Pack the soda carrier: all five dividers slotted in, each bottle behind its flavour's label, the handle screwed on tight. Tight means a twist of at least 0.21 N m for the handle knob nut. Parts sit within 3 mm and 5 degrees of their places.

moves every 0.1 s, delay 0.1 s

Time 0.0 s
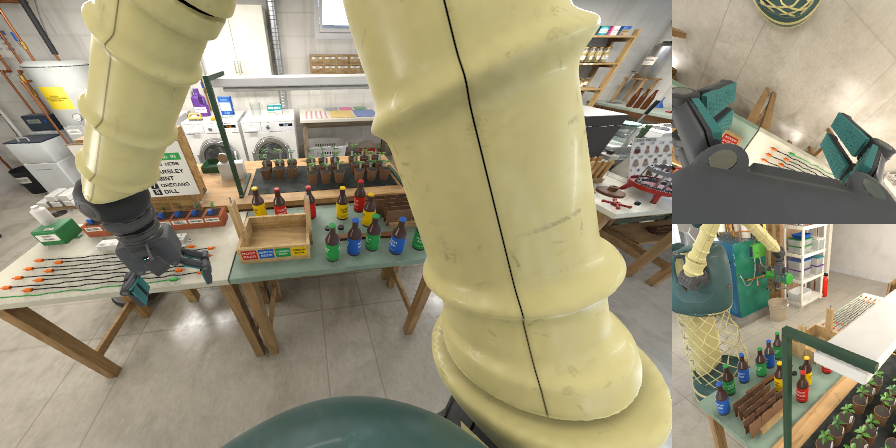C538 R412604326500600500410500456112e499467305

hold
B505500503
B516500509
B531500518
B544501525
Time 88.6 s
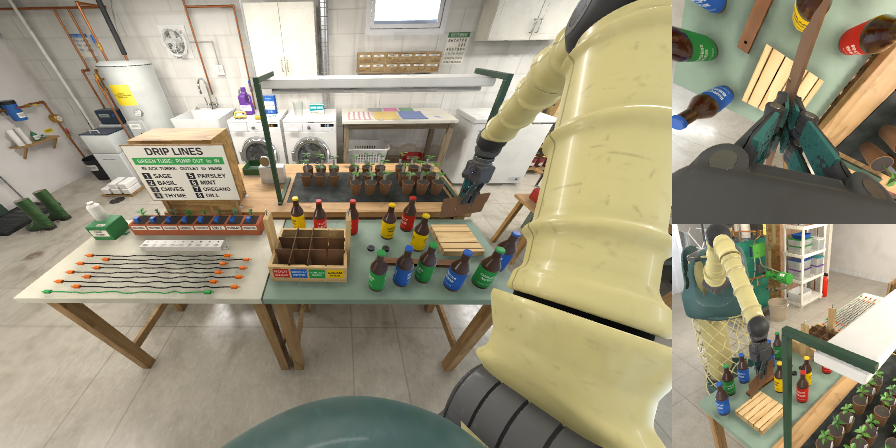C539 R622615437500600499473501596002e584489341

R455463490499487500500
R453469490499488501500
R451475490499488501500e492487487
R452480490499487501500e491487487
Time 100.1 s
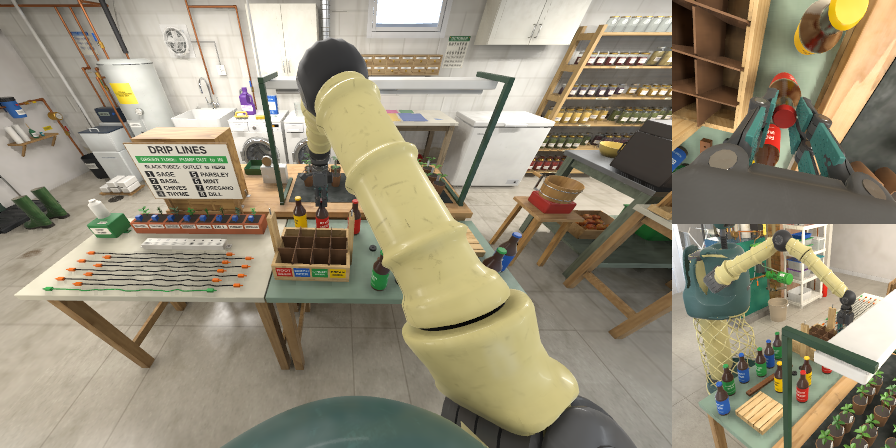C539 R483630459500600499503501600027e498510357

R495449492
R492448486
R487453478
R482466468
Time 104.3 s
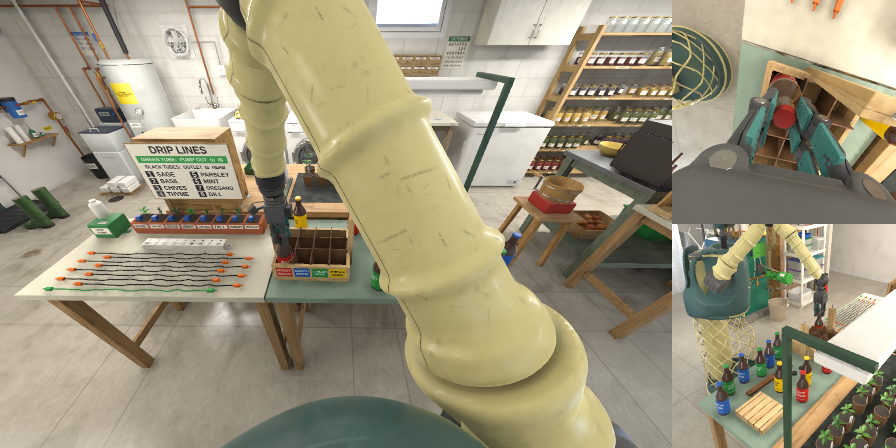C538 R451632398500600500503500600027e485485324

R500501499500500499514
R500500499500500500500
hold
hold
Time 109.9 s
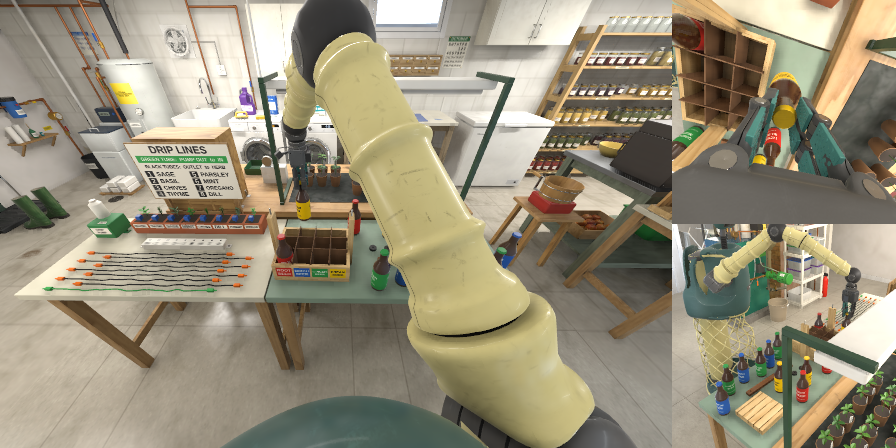C538 R466607450500600501503499600026e500496347

R527490456e515463471
R527494455
R527496455
R528497457
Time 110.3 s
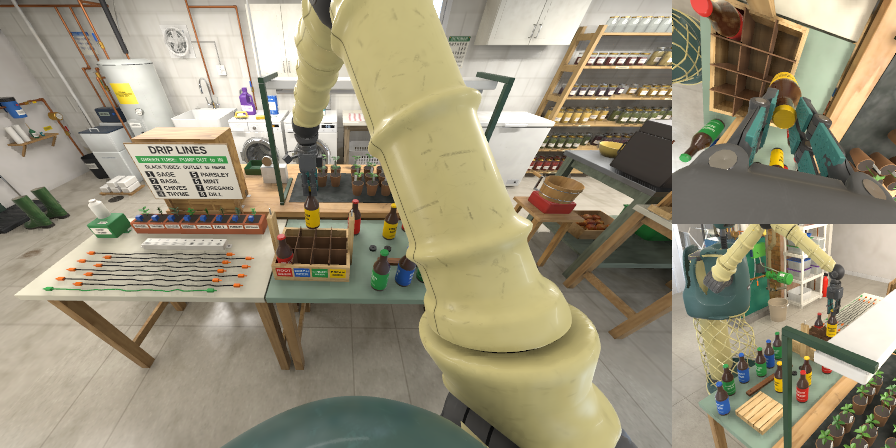C538 R478605431500600501503499600026e506481334

R528497457
R529497457
R529496457e520477474
R529495456
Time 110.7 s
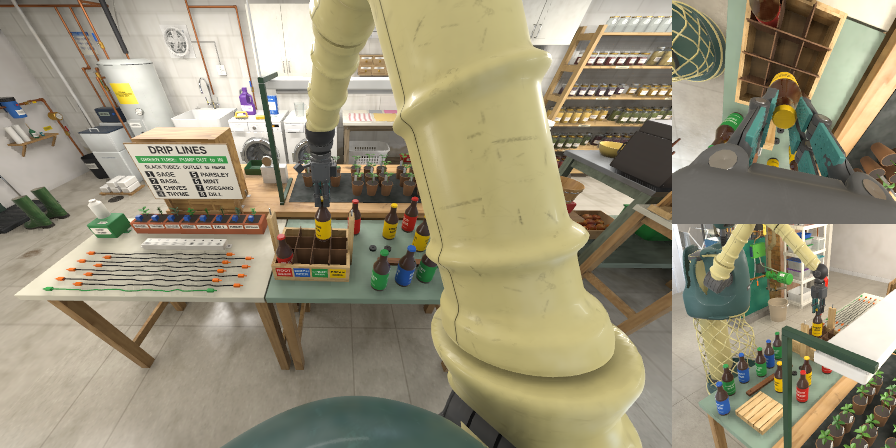C538 R492605410500600501503499600026e514470322

R528495457
R523497465
R517500474
R509505486
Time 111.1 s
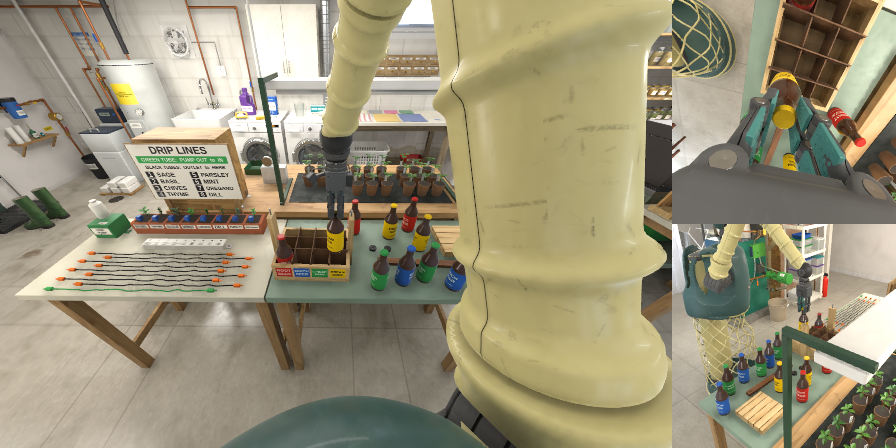C538 R500604398500600500503500600026e519463313

R503508495
R500506500
R500502500
R500500499
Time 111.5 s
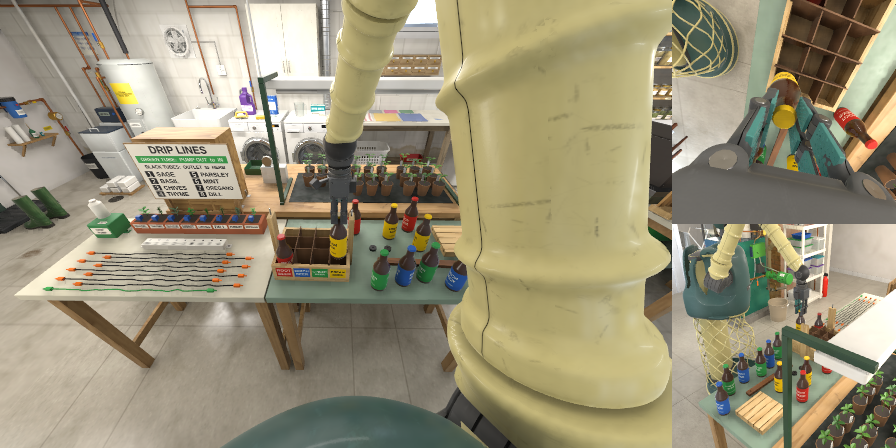C539 R501608396500600500503500600026e519464313

R500499499
hold
hold
R499501500
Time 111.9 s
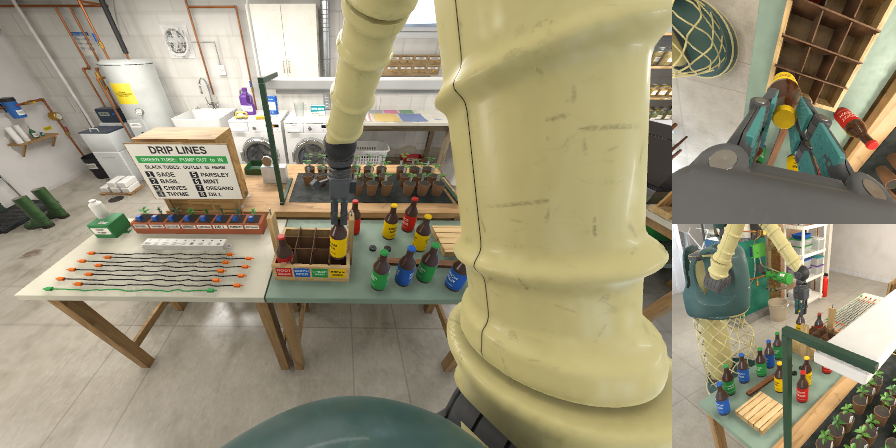C539 R501608396500600500503500600026e519464314

R498504500
R499508500
R500512500
R500518499e499508514
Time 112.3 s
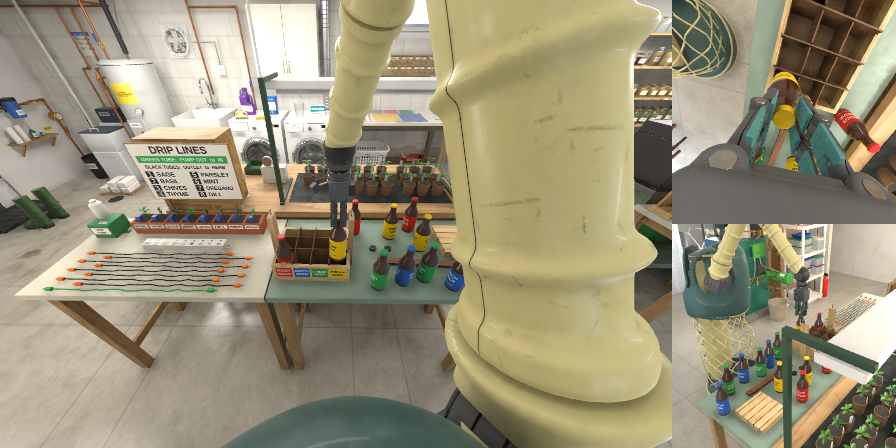C538 R501612397500600500503500600026e518466317

R499524499e498511518
R500531500e496514522
R500534500e495517525
R500529499e495515521
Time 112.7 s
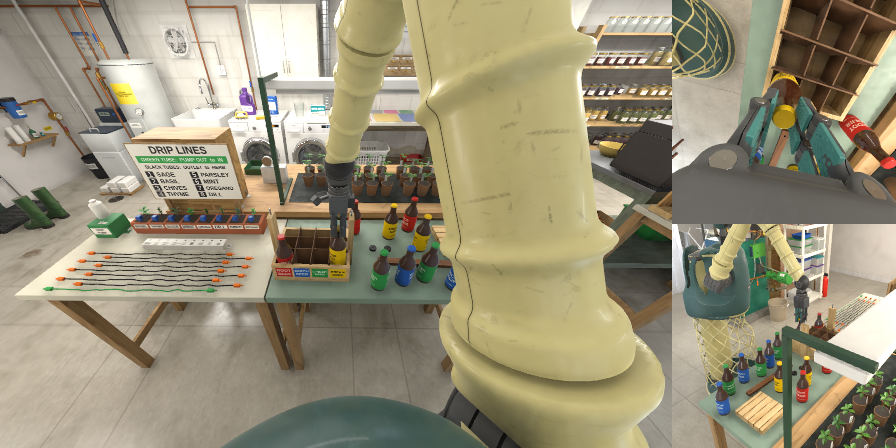C538 R501626397500600500503500600026e517472326

R500519499e497510514
R500507498e499505506
R500501498e500502502
hold
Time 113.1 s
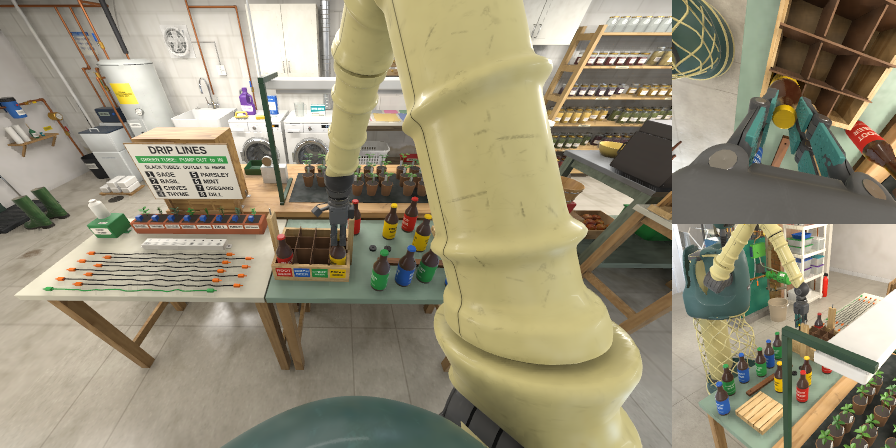C538 R501631397500600500503500600026e516474330

hold
R501499499
hold
R501500499
R500502499500500500515
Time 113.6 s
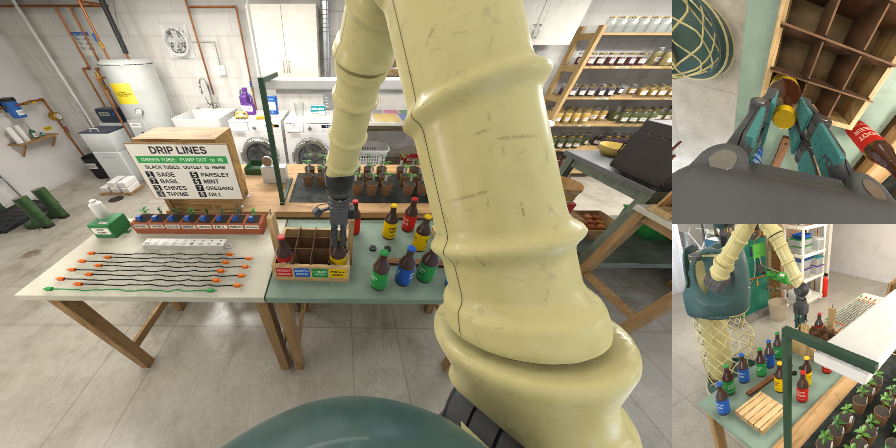C538 R501632396500600500503500600026e516475330

R500501499500500500514
hold
hold
hold
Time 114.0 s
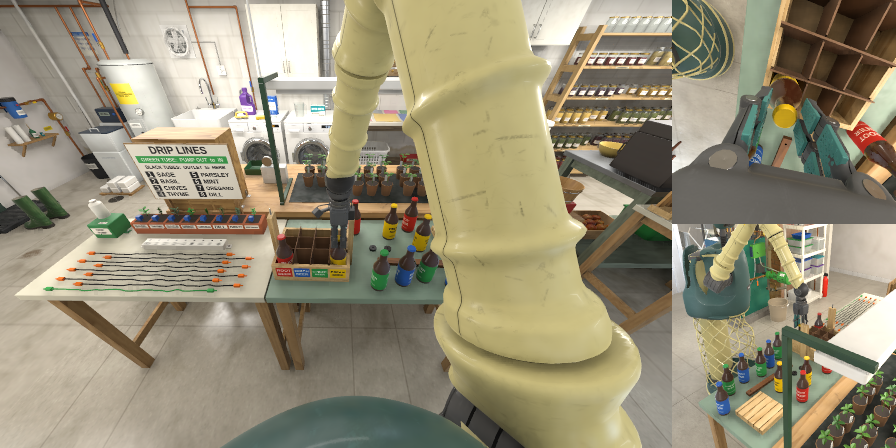C538 R501632396500600500503500600040e516475331

hold
R500490500
R501480498
R507474492
R516476486500500500509
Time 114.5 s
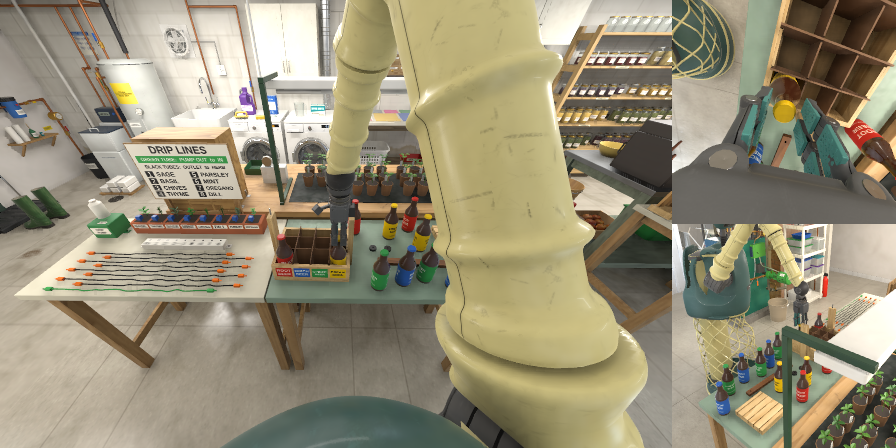C538 R502627396500600500503500600040e518471325

R527483480
R535492475e525486483
R541497476e528488487
R544498481e528491491
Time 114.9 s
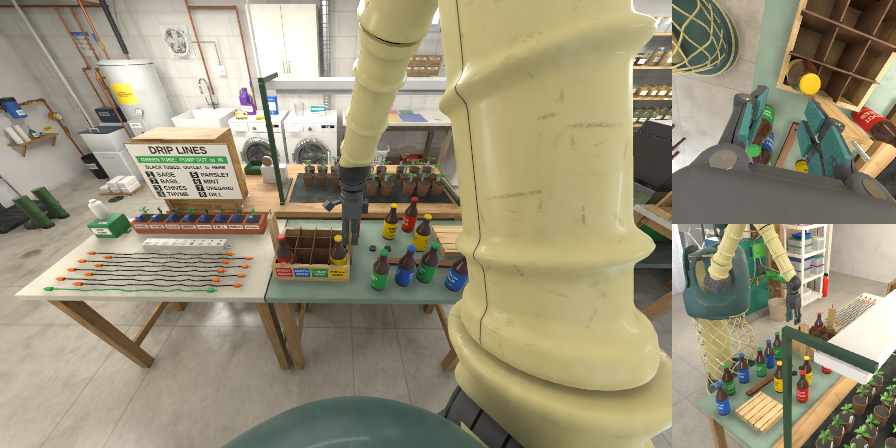C538 R515621387500600500503500600049e528464317

R547499487e529493495
R546500492e528496498
R538504496e522500502
R527508499e515503507
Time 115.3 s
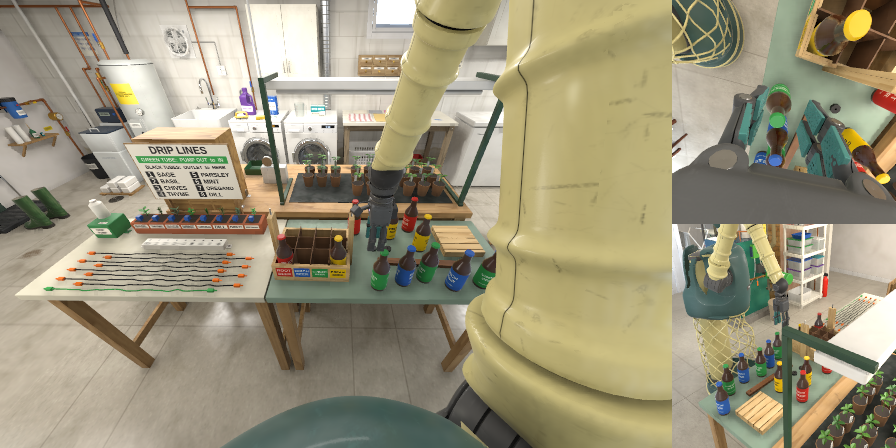C538 R534621382499600500503500600049e541462316

R514511500e505505510
R504513500e499506511
R500510501e496505509
R499505501e497503505
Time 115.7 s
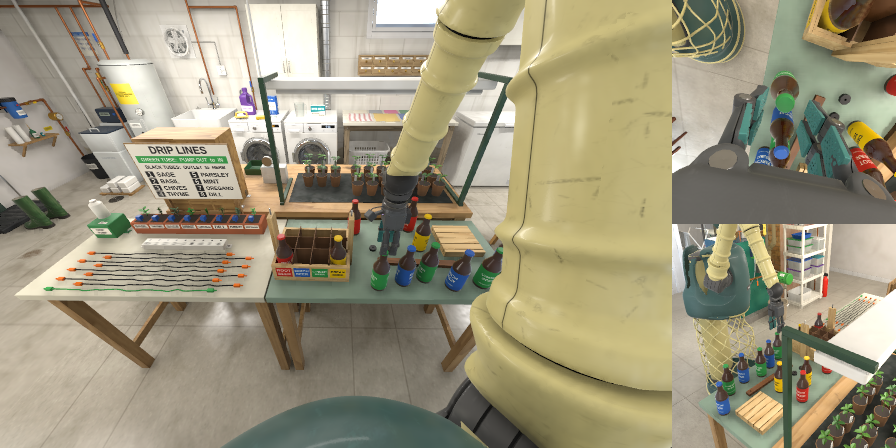C538 R540625382500600500503500600049e543464321

Re498501502
hold
hold
R499509499
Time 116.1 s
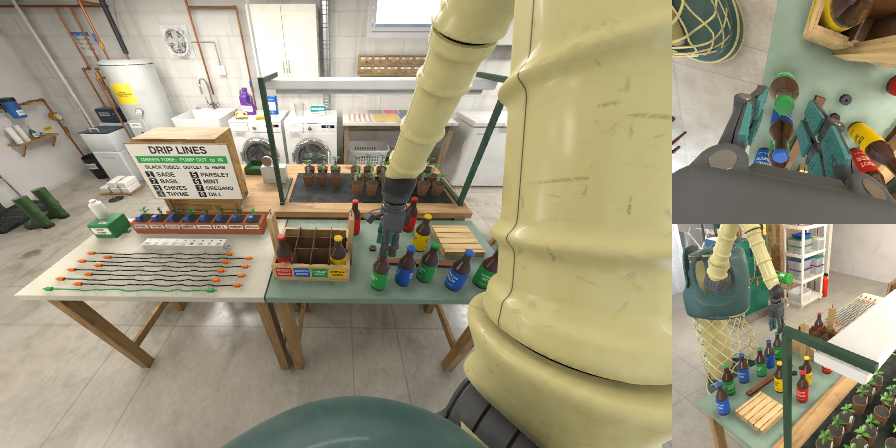C538 R539626382500600500503500600049e542465321

R499517499
R499519500
R500516500500501500500
R500509499
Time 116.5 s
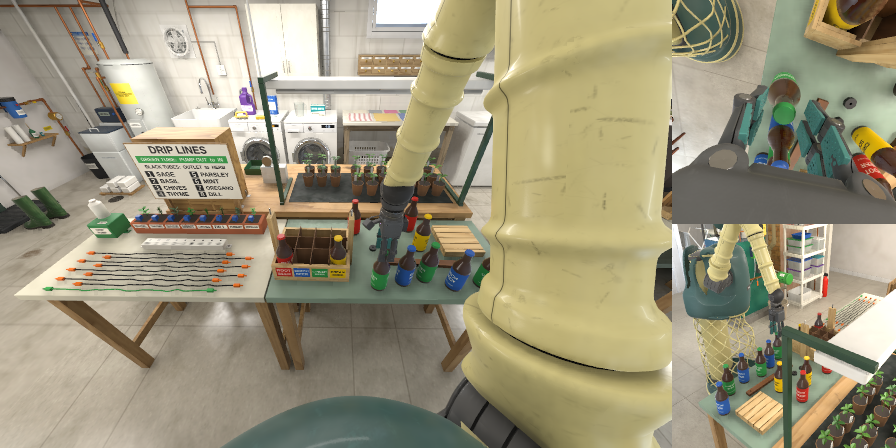C539 R539634382500600500503500600049e541468327

R500503499
hold
R500500500500500500460
R500500500500500500460
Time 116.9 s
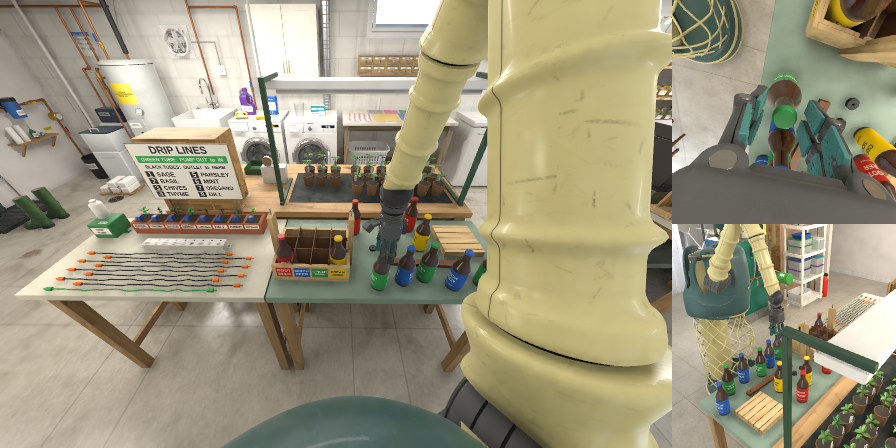C538 R539635382500600500504500600043e541469328

R500499500500500500460
R499499499500500500473
hold
hold
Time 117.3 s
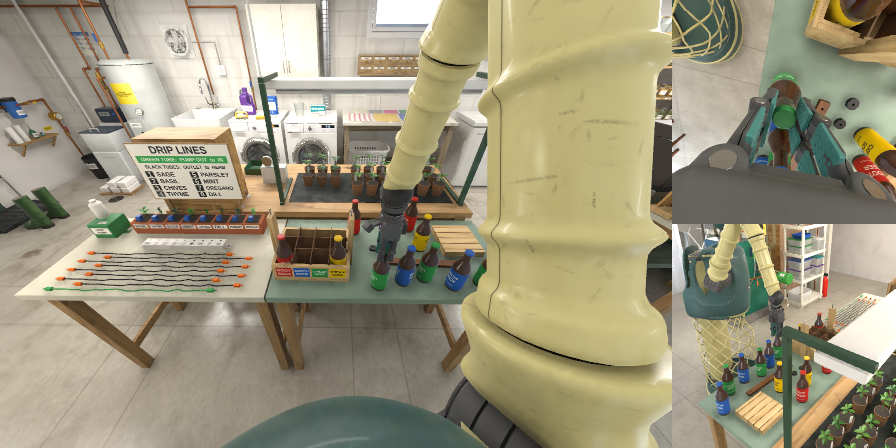C538 R539635382500600500504500600026e541469328

R500499500
hold
hold
hold
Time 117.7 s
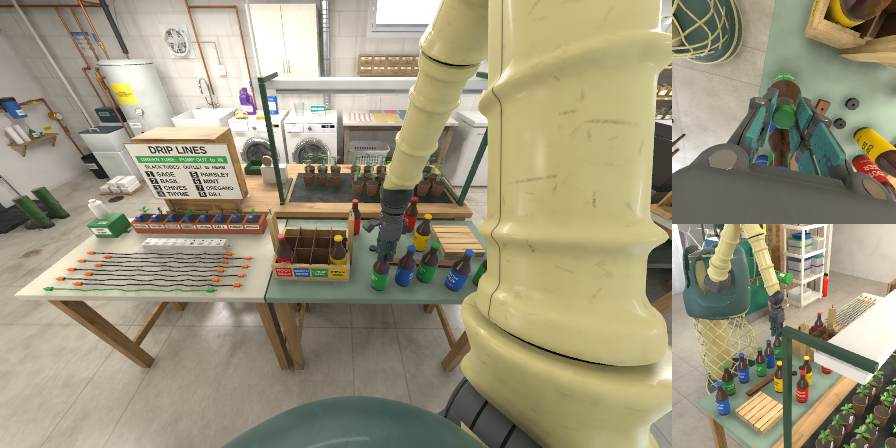C538 R539635382500600500504500600026e541469328

hold
hold
R499486499
R499471499e503484475
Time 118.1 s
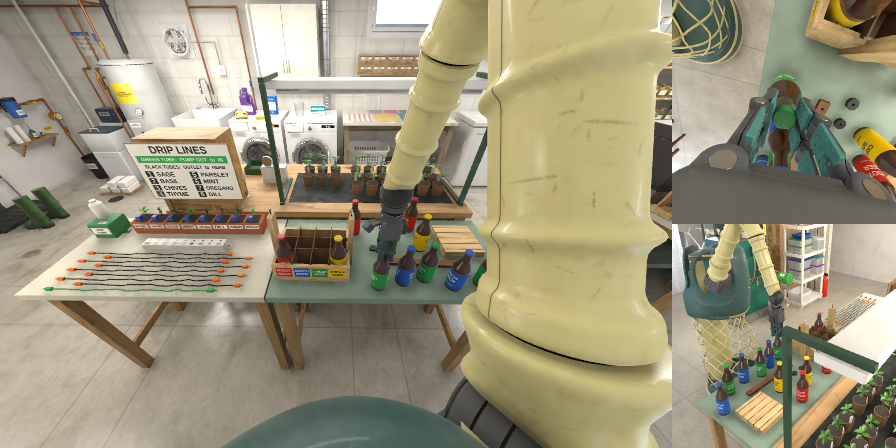C539 R539631381500600499504501600026e541468326

R497456499e503478462
R495446499e501477456
R491443501e497478453
R486445501e495482455
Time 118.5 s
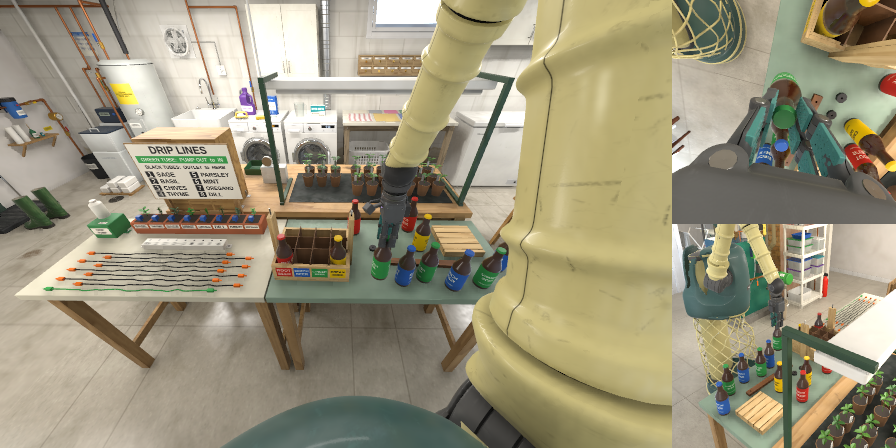C538 R537612382500600499504501600026e542459309

R480449501e491486459
R474450502e488488463
R465455502e484491470
R457462504e479495477
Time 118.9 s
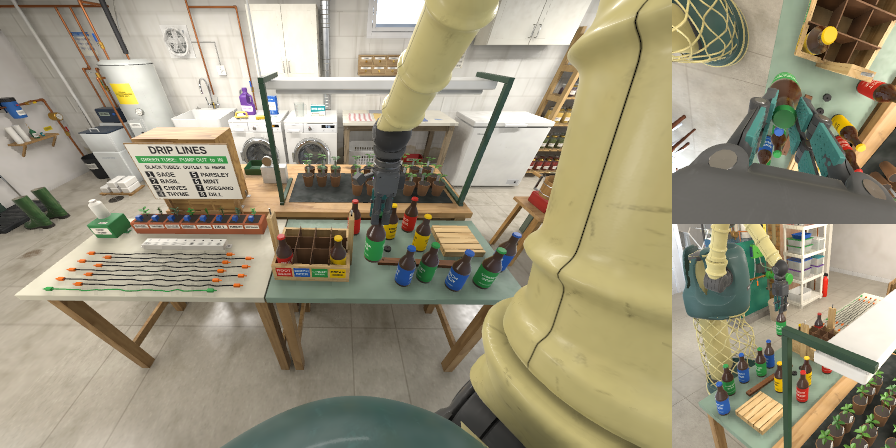C538 R526592382500600499504501600026e536454294

R453470508e476500487
R451477514e476503497
R454484525
R460491535
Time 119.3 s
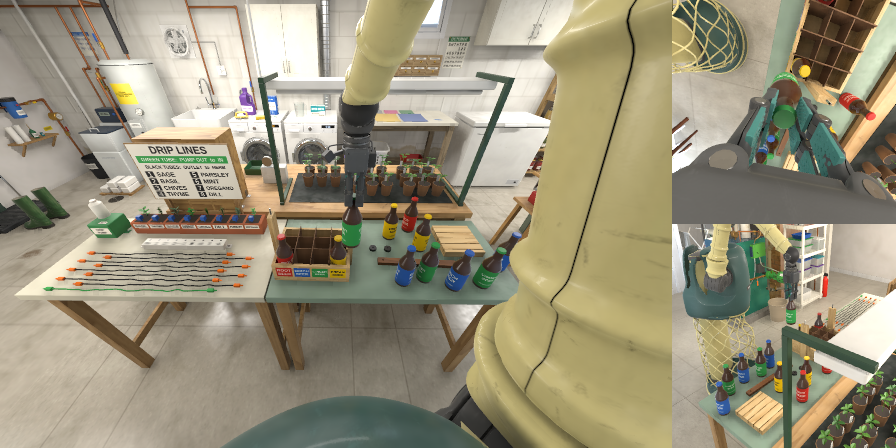C538 R507582389501600499504501600026e526455293

R467498545
R473504550
R478509551e489521545
R481513550
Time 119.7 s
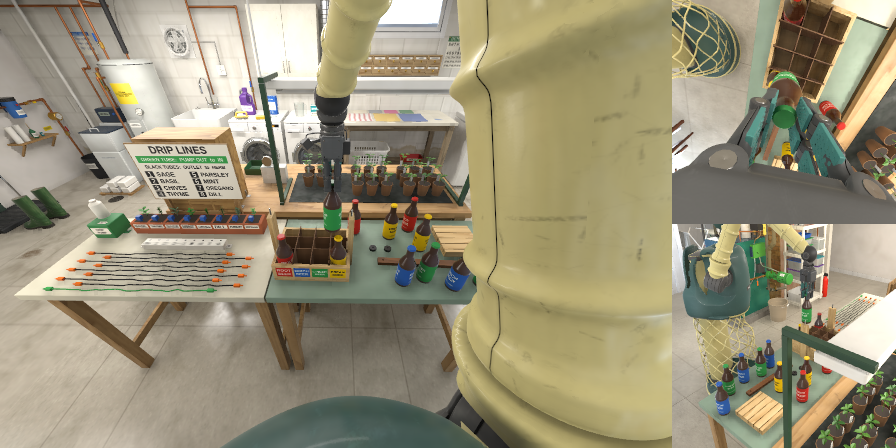C538 R493584411500600499504501600026e518462309

R482519548
R482526543
R486536533
R491542523
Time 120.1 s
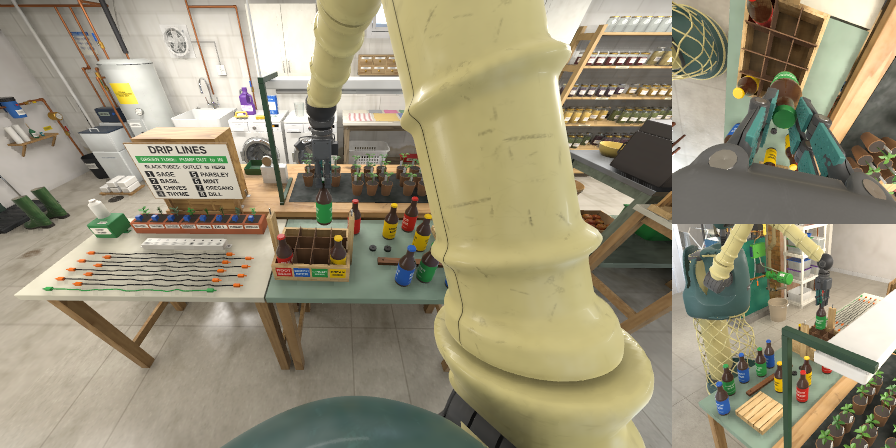C539 R487595427500600499504501600026e512474327

R496536512500499501500
R499524504
R500512500
R499504499
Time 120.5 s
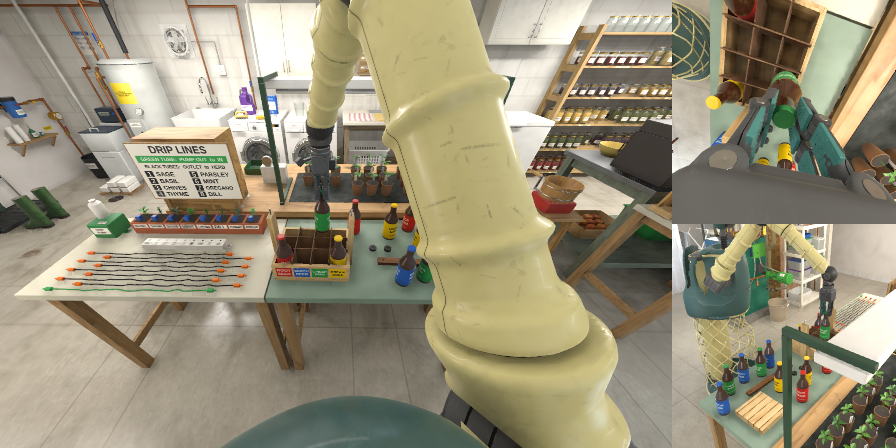C539 R486607430499600499503501600026e510480335

R499500499
hold
hold
hold
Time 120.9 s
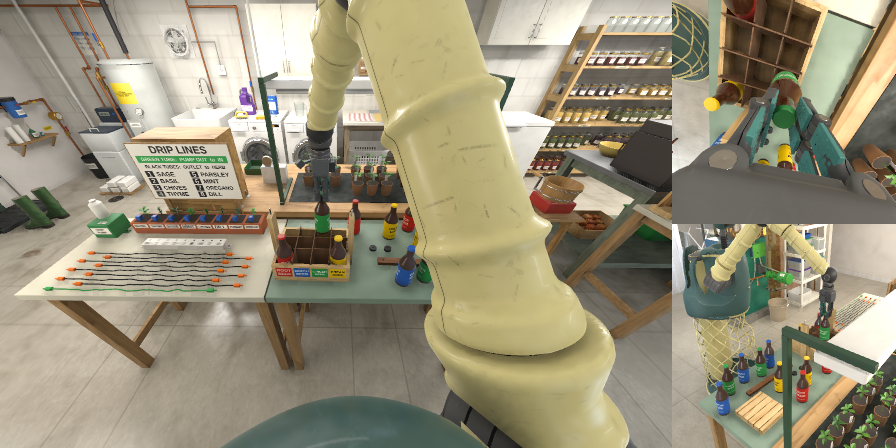C539 R486608430499600499503501600026e509480335

hold
hold
R499501500500500499500
R498505500499501498500
R498509500
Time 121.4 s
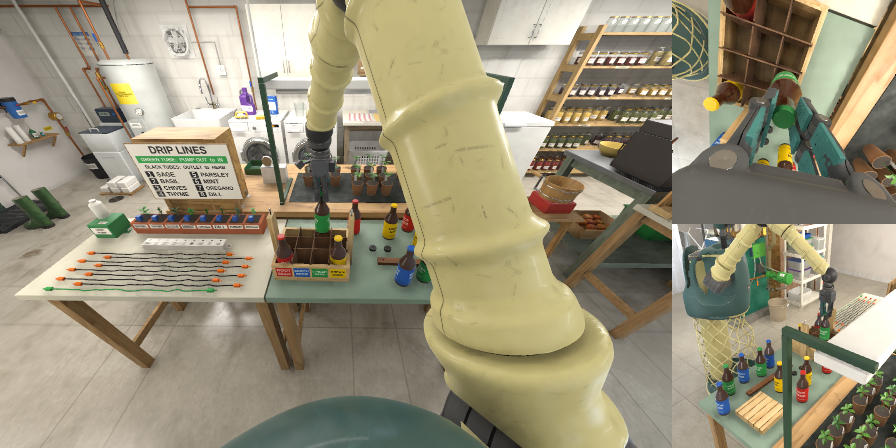C538 R485609430501600498503501600026e508482336

R499512500
R501517499e501507509
R501523499e500510512
R501531500e498514515
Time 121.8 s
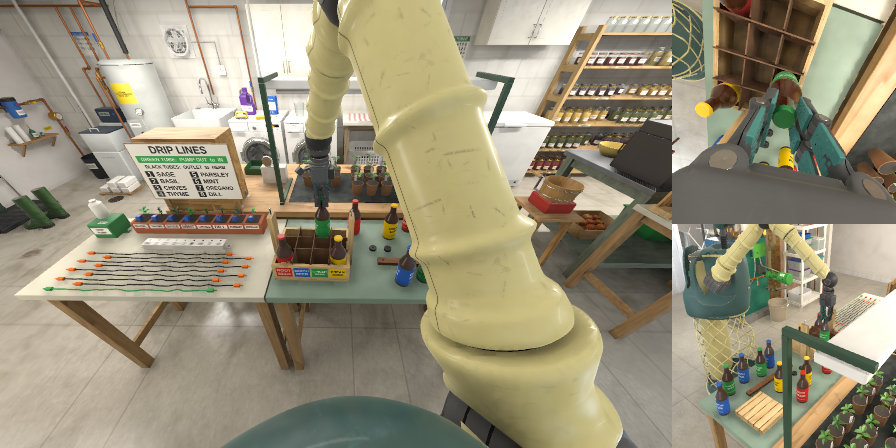C538 R485617431501600498504502600026e507485340

R501534500e496516516
R501528499e497514513
R500518499e498510509
R500507499e499505505
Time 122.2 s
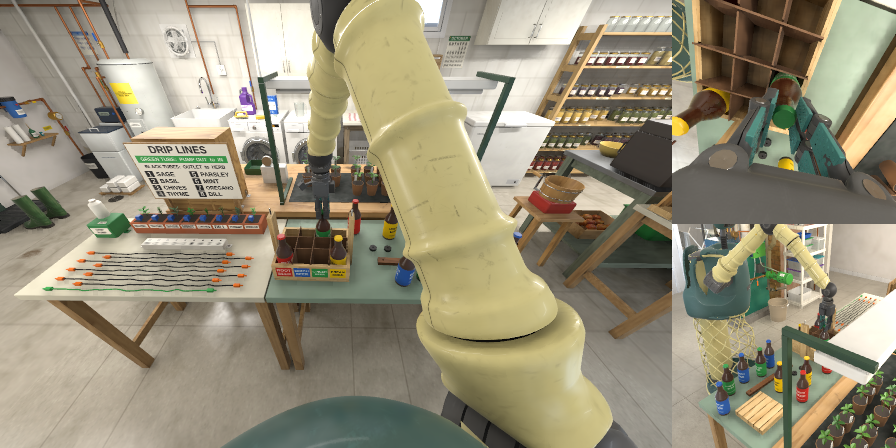C539 R486631431501600498504502600026e506491345

Re499501501
R500498499
hold
hold
R499499499
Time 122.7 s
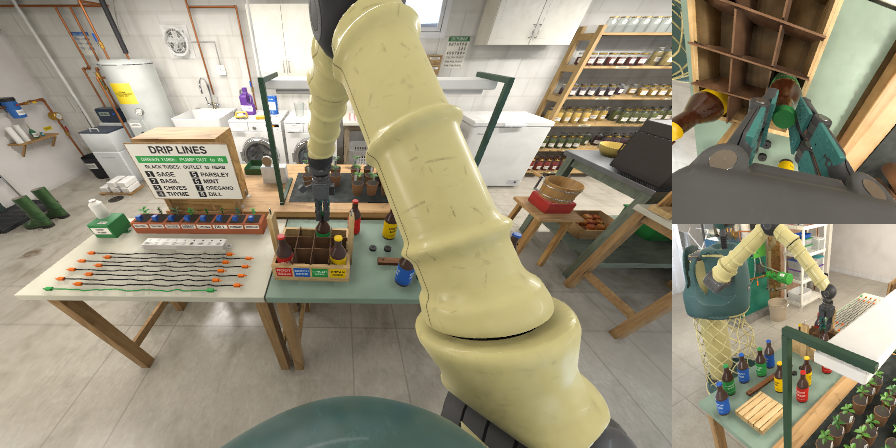C539 R486631431501600498504502600026e505491345

R499500498
R499501498
R500503499500500500514
hold
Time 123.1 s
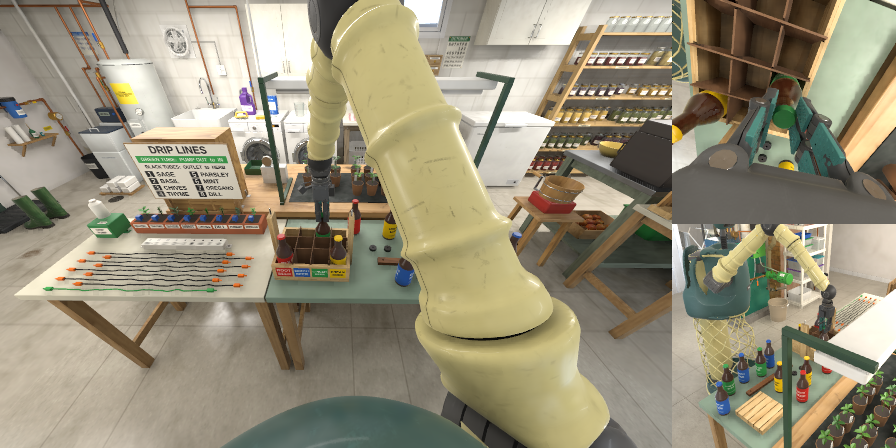C538 R486632430501600498504502600031e505492346

hold
hold
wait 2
R500489500
R501476501
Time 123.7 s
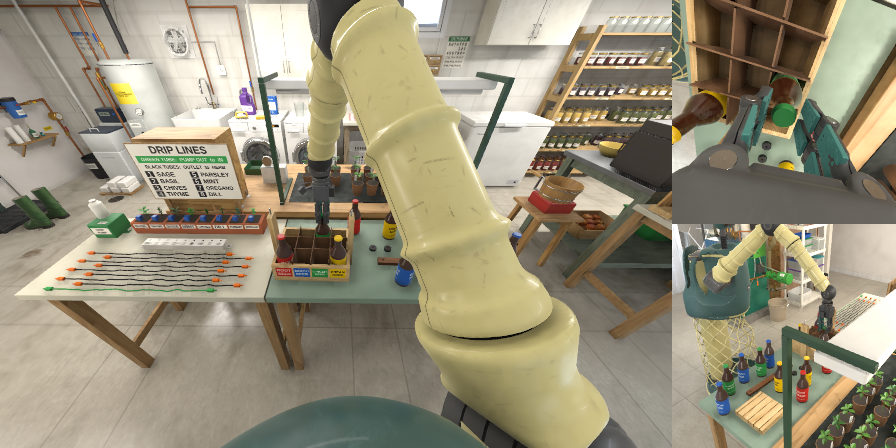C538 R486632430501600498504502600040e505491345

R509466506
R518464513501500500509
R528474522e524494504
R536487529
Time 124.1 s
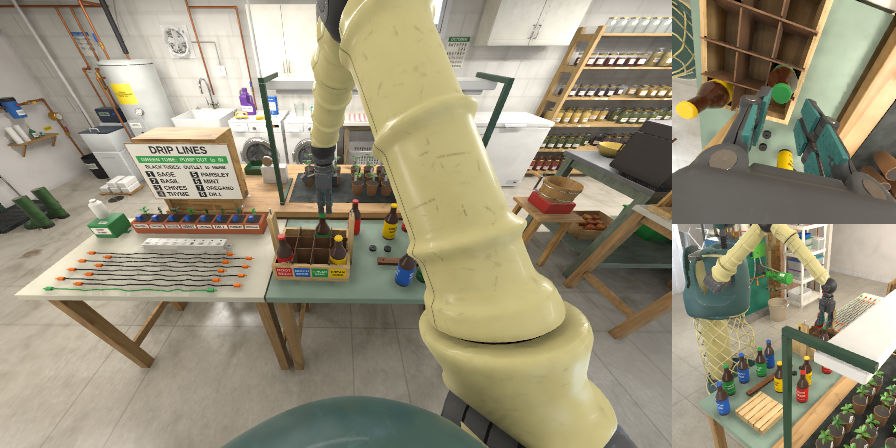C538 R491618435501600499504501600044e512486343

R541497533
R540501533500499500500
R540499533
R537499532501500500500
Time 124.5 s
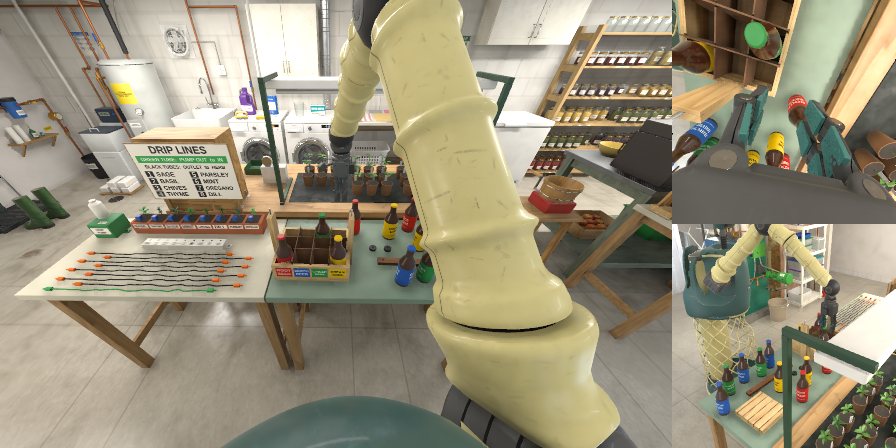C539 R508616449501600499503501600049e523491352

R530509526
R522520519501500500500
R511523510
R503518503501500500500
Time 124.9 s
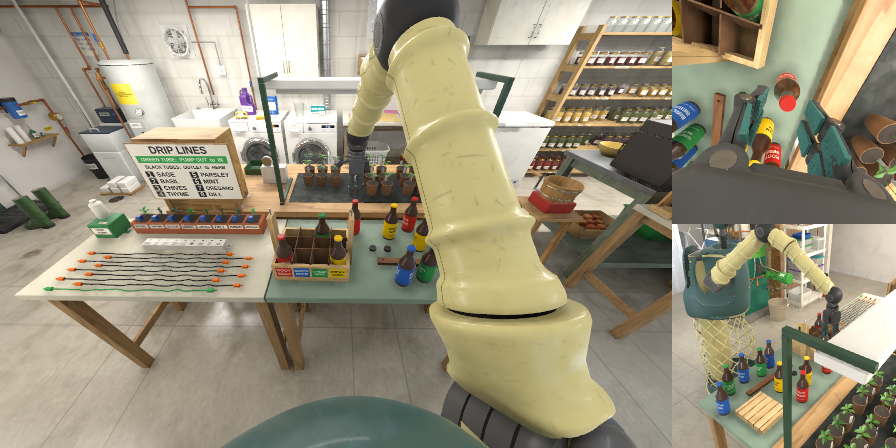C539 R520622459500600499503501600049e528499359

R499511499
R499505498
R499502499
hold
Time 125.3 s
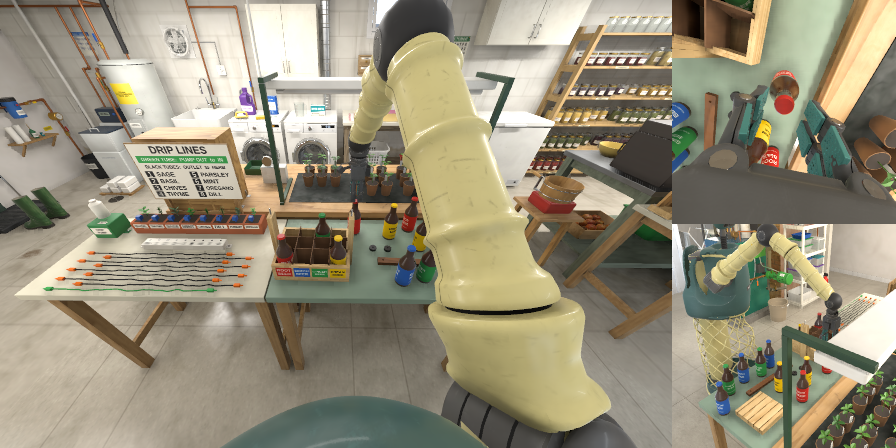C538 R520626459500600500503500600049e528500361

hold
hold
hold
hold
R500508500e504504504
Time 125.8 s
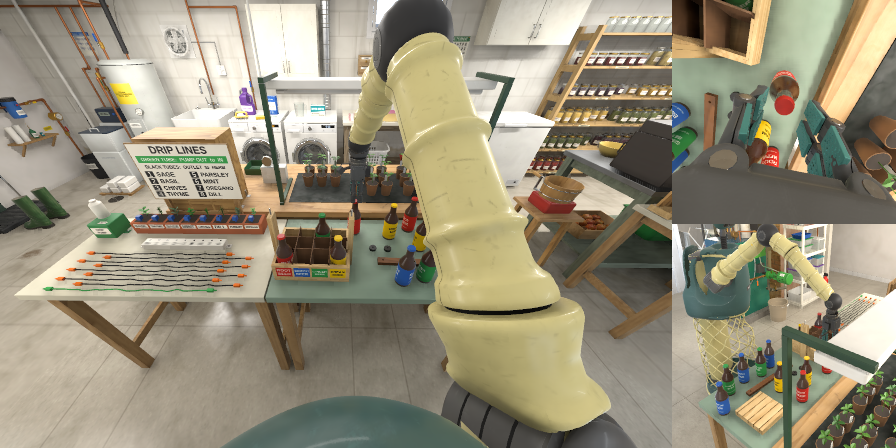C538 R520627459500600500503500600049e528500360

R500516499
R500520500
R499517500
R499509500
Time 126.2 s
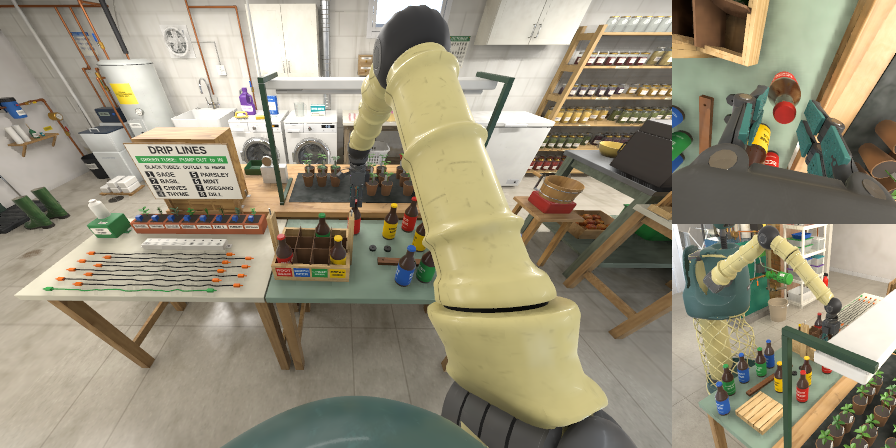C539 R520634459500600500503500600049e528504363

R500502499
hold
R500500499500500500460
R500500500500500500460
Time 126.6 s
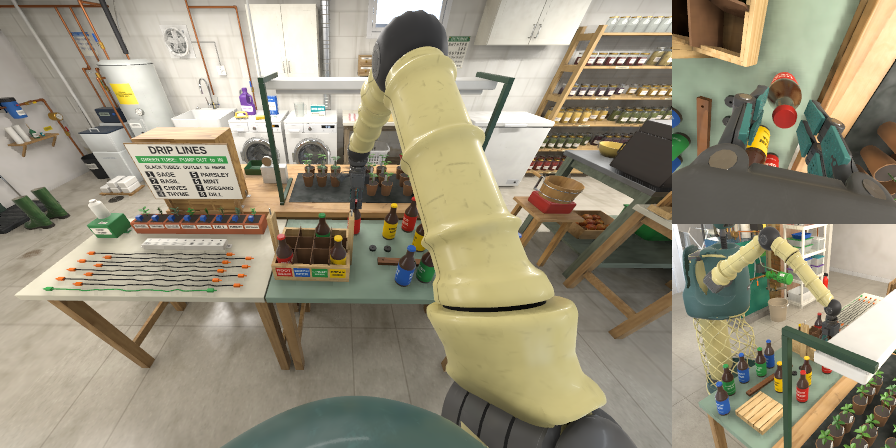C538 R520635459500600500503500600037e528504363

R499500500500500500460
R499499499500500500473
hold
R500499499
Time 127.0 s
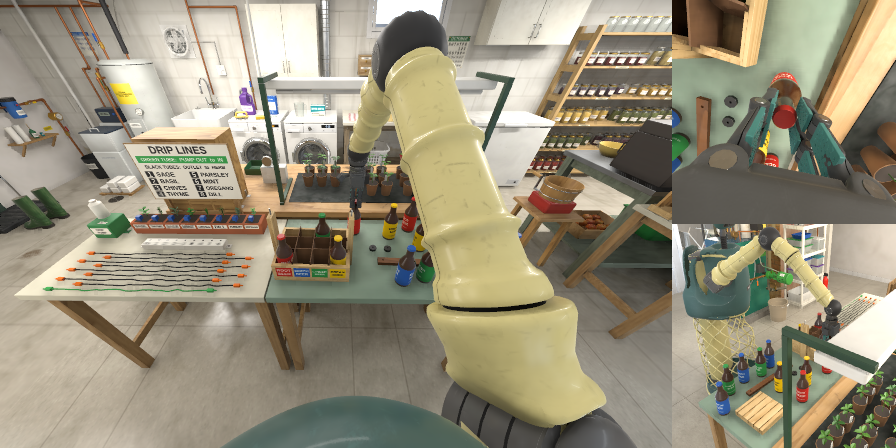C538 R520635459500600500503500600027e528504363

hold
hold
hold
hold
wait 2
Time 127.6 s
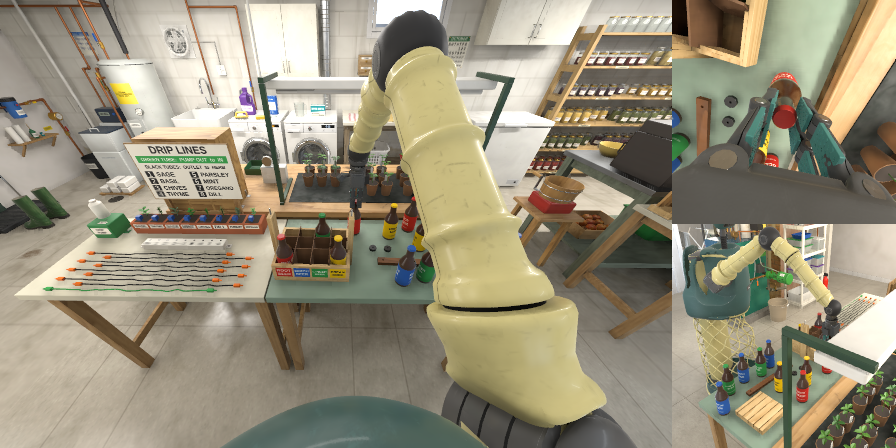C538 R520635459500600500503500600027e528504363

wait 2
R499487499
R498474498
R491460497
R483452494
